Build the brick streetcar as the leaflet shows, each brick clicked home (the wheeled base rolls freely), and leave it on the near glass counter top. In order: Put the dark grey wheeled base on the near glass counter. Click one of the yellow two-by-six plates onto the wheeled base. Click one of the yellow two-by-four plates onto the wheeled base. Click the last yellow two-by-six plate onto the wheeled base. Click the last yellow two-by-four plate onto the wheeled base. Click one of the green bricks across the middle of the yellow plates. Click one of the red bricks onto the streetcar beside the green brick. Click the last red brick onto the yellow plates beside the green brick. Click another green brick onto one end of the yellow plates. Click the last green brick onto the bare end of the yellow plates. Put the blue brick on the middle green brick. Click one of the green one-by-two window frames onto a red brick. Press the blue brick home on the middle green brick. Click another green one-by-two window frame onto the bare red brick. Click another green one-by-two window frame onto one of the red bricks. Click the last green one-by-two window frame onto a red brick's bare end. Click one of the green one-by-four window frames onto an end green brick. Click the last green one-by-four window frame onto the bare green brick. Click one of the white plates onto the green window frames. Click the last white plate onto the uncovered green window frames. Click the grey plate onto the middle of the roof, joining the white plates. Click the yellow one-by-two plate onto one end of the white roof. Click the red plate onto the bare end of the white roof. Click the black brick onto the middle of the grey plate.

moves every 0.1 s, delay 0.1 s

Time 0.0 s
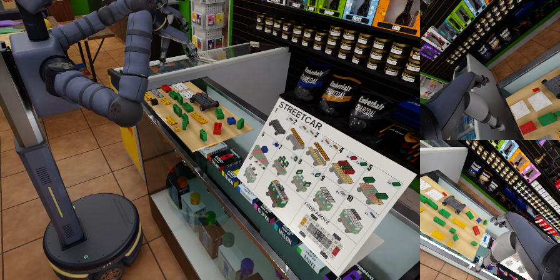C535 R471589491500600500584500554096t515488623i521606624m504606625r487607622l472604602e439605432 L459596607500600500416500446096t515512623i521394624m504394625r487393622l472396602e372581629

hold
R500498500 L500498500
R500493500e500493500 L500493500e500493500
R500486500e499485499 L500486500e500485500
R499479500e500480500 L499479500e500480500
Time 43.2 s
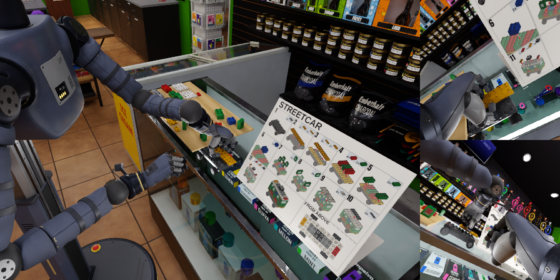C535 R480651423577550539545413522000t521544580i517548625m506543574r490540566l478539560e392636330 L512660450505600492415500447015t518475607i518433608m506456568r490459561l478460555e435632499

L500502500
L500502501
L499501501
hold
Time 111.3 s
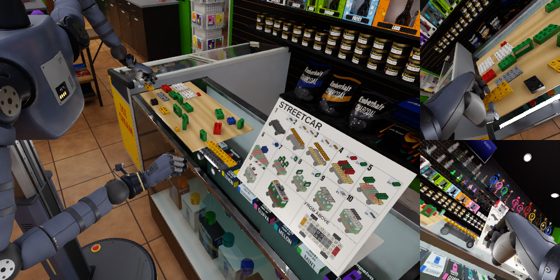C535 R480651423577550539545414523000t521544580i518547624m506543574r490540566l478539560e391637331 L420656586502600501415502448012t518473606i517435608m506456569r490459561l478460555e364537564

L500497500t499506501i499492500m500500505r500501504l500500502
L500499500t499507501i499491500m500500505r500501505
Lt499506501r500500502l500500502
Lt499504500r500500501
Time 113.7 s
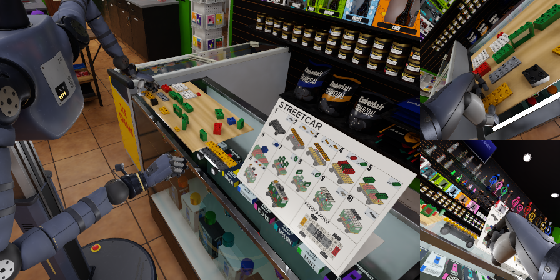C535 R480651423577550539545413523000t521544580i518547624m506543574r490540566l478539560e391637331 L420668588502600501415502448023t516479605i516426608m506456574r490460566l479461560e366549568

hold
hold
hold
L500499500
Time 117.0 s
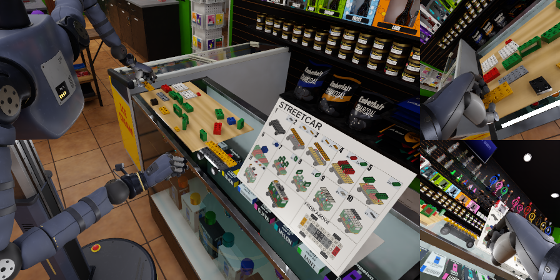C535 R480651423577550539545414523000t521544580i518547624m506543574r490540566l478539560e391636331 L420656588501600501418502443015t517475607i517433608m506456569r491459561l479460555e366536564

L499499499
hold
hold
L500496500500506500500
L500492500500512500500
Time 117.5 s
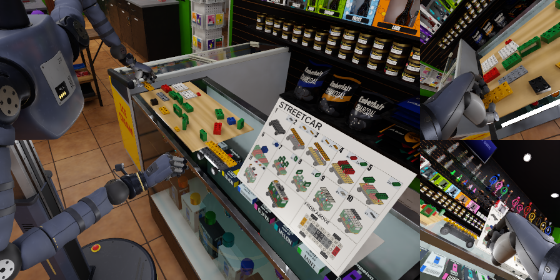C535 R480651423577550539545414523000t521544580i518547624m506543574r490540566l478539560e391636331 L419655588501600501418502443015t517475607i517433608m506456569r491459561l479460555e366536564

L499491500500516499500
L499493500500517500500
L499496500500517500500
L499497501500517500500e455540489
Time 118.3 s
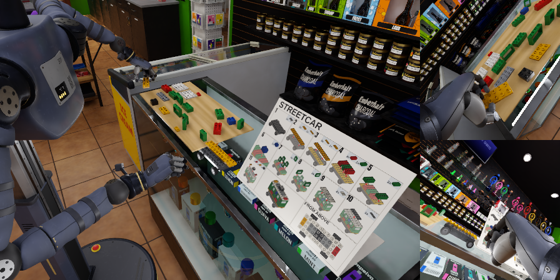C535 R480651423577550539545414523000t521544580i518547624m506543574r490540566l478539560e391637331 L419651588502600501401502487015t517475607i517433608m506456569r491459561l479460555e337556557

L500495500499518500500
L501494499500517500500
L507496492500511500500
L515498482500503500500
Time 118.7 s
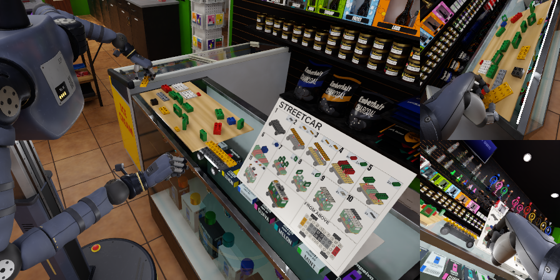C535 R480651423577550539545414523000t521544580i518547624m506543574r490540566l478539560e391637331 L419649588502600500401502513015t517475607i517433608m506456569r491459561l479460555e335565557

L522500473500497500500
L526500468500495500500
L529499465500495500500
L530499464500494500500
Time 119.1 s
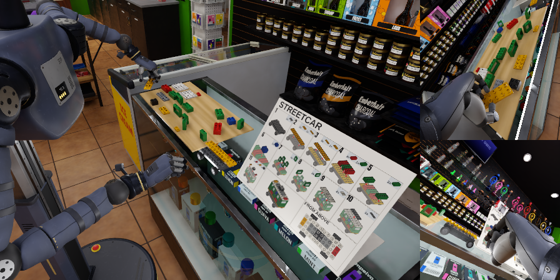C535 R480651423577550539545413523000t521544580i518547624m506543574r490540566l478539560e391637331 L427648578502600500401502513015t517475607i517433608m506456569r491459561l479460555e339561559

L526500467500494500500e534472512
L521501472499496500500e528482509
L518500477499496500500e518496507
L516500478499496500500
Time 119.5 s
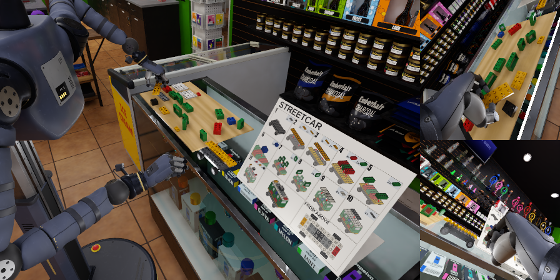C535 R480651423577550539545414523000t521544580i518547624m506543574r490540566l478539560e391637331 L438648564501600500400501506015t517475607i517433608m506456569r491459561l479460555e353550564

L521500473499495499500
L528500466500493500500
L533499461500492500500
L535499459500491500500
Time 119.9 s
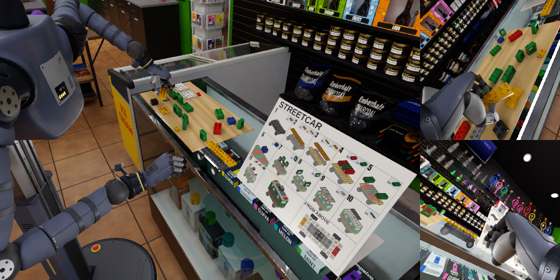C535 R480651423577550539545413523000t521544580i518547624m506543574r490540566l478539560e391636331 L447649552501600499400501498015t517475607i517433608m506456569r491459561l479460555e356559567

L534499459500491500500
L533499459500491500500
L533500459500491500500
L533500459500491500500
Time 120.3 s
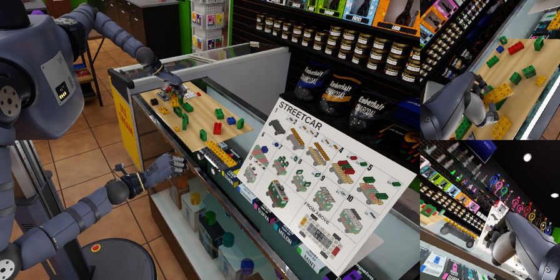C535 R480651423577550539545414523000t521544580i518547624m506543574r490540566l478539560e391636331 L462648534501600500401501486015t517475607i517433608m506456569r491459561l479460555e374568572

L533500458500491500500
L533500458499491500500
L531500457499491500500
L528500455500492500500
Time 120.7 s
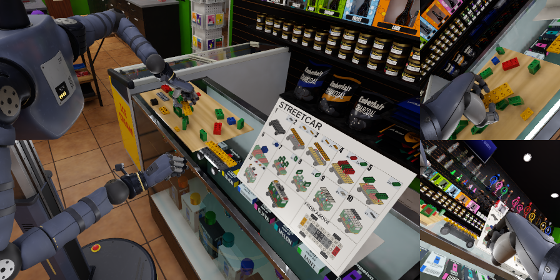C535 R480651423577550539545414523000t521544580i518547624m506543574r490540566l478539560e391636331 L476648517501600499404501473015t517475607i517433608m506456569r491459561l479460555e403574570

L524500453500492500500e561509472
L520500451500492500500
L516499450500492500500
L513500449500493500500
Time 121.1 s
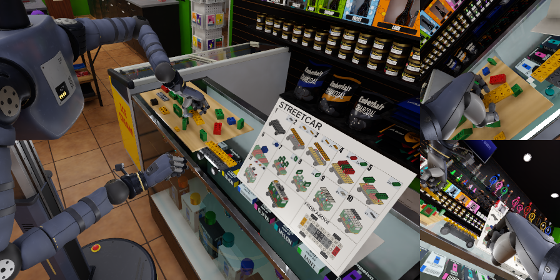C535 R480651423577550539545414523000t521544580i518547624m506543574r490540566l478539560e391637331 L487648497501600499408501461015t517475607i517433608m506456569r491459561l479460555e429578558

L511500449500493500500e544510456
L511500449500493500500e540509453
L510503452500494500500e535505452
L509507456500496500500e528505455
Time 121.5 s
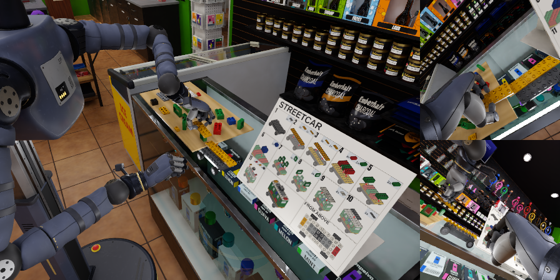C535 R480651423577550539545414523000t521544580i518547624m506543574r490540566l478539560e391637331 L492648475502600499413501451015t517475607i517433608m506456569r491459561l479460555e447583539

L507513466500497500500
L504519477500497500500
L502520488
L501518496
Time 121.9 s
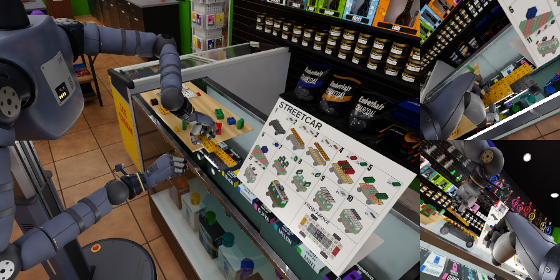C535 R480651423577550539545414523000t521544580i518547624m506543574r490540566l478539560e391637331 L495654460501600499416500446015t517475607i517433608m506456569r491459561l479460555e456587524

L500511500
L500504501
hold
L500500500
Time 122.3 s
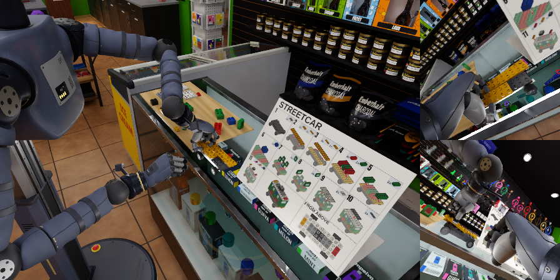C535 R480651423577550539545414523000t521544580i518547624m506543574r490540566l478539560e391637331 L495659459501600499416501446015t517475607i517433608m506456569r491459561l479460555e456590522

hold
L501501501499500497500
L503502502499499492500
L503503503500499492500
L503503502
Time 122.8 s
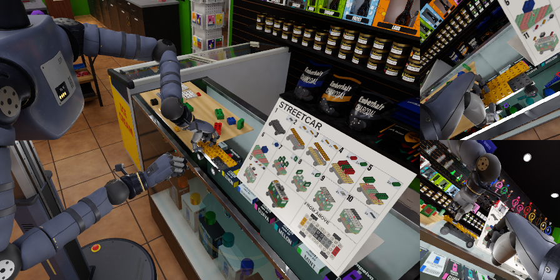C535 R480651423577550539545414523000t521544580i518547624m506543574r490540566l478539560e391637331 L496659459507600498416505445015t517475607i517433608m506456569r491459561l479460555e455591522

L502503501
Le501498499
L500502500
L500502500
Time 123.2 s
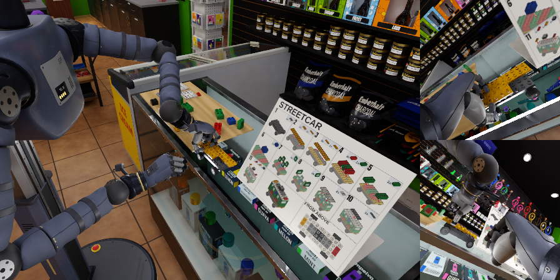C535 R480651423577550539545414523000t521544580i518547624m506543574r490540566l478539560e391636331 L497660460510599499417508445015t517475607i517433608m506456569r491459561l479460555e455592522

hold
hold
L500503500
L500502500
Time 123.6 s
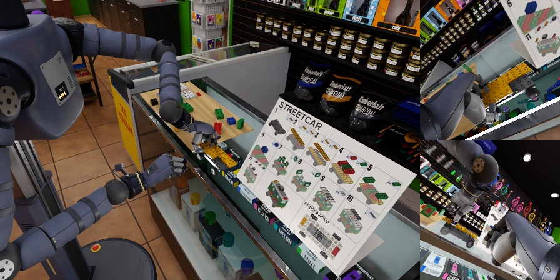C535 R480651423577550539545413523000t521544580i518547624m506543574r490540566l478539560e391636331 L497660459510599498417508445015t517475607i517433608m506456569r491459561l479460555e455591522

L500499501
L499498501
L499498500500501500500
L499500499500502500500
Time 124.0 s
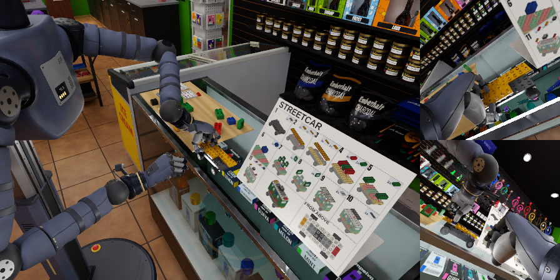C535 R480651423577550539545414523000t521544580i518547624m506543574r490540566l478539560e391636331 L497660460510599499417508445015t517475607i517433608m506456569r491459561l479460555e455591522

L500502499
L500503499
L500502500
hold
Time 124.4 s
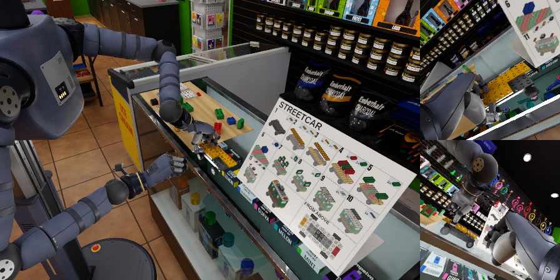C535 R480651423577550539545413523000t521544580i518547624m506543574r490540566l478539560e391636331 L497660459510599498416508447015t517475607i517433608m506456569r491459561l479460555e455592522

hold
hold
R508500510 L500501500
R515501521e514511520 L500499500
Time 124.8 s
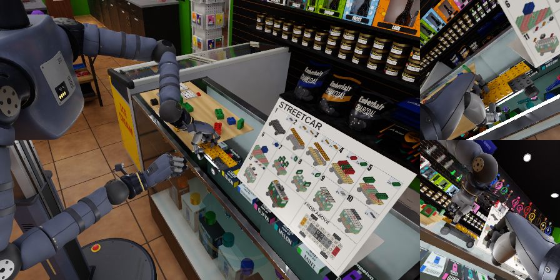C535 R480651423577550539545413523000t521544580i518547624m506543574r490540566l478539560e391636331 L497660459510599498416508447015t517475607i517433608m506456569r491459561l479460555e455592522

R521501530 L500499500
R524502532 L500499500500501500500
R525502532500499500500
R524502528
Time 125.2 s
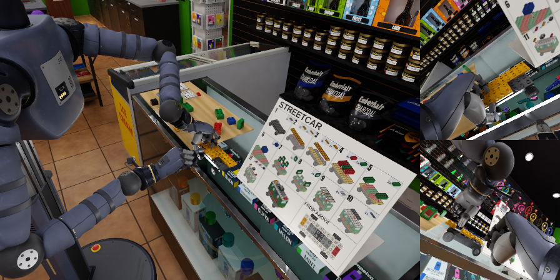C535 R489652434577550539545413523000t521544580i518547624m506543574r490540566l478539560e398642342 L497660459510599498416508447015t517475607i517433608m506456569r491459561l479460555e455591522

R523502523 L500501500
R521502519 L500502500
R518501514
R514502510
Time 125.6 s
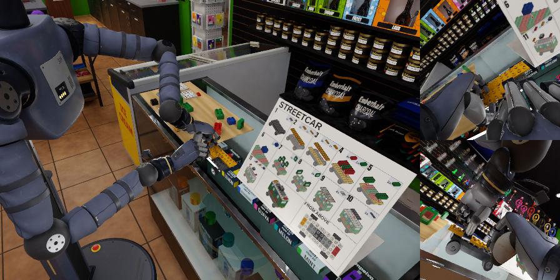C535 R499653445577550539544413523000t521544580i518547624m506543574r490540566l478539560e406645353 L497660459510599498415508447015t517475607i517433608m506456569r491459561l479460555e455592523

R508505506
R502507502
R500508500
R500507499
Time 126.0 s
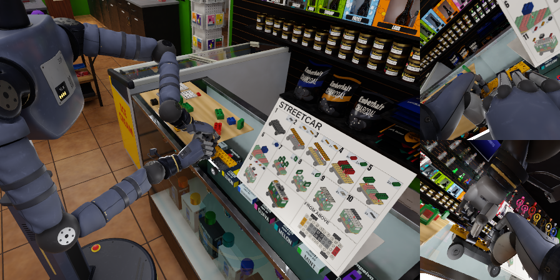C535 R502655448577550539544413523000t521544580i518547624m506543574r490540566l478539560e409645357 L497661459510599498415508447015t517475607i517433608m506456569r491459561l479460555e455592523

R500505500
R500504500
Ri499500500
hold
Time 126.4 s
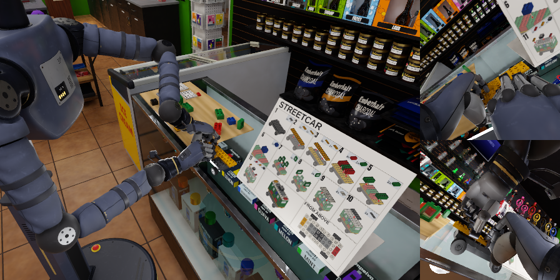C535 R502657448577550539544413523000t521544580i518549625m506543574r490540566l478539560e409645357 L497660459510599498415508447015t517474607i517432608m506456569r491459561l479460555e455592523

hold
Ri500498499 Lt499499499i500503499
Li500501500
Lt500501500i500499500
